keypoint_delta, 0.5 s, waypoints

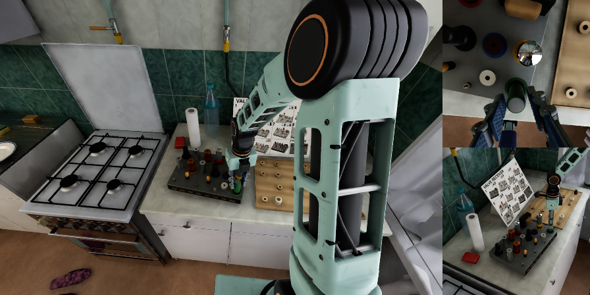R 67 601 424, 0 100 0, 97 0 26, 37. Base. Camera 713, 0 69 72, 100 0 0

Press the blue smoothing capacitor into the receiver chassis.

R505460500500500500500500500 B499500500
